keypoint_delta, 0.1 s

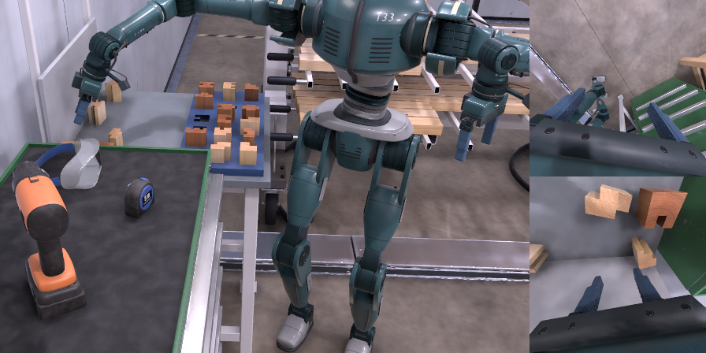R -479 709 1459, -40 91 -9, 21 0 -98, 54. L 489 592 1136, 0 100 0, -71 0 -71, 110. Base. Camera 825, 2 52 85, 100 -4 0

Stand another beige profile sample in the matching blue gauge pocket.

R496506465497500497501500498 L500500500 B500500500
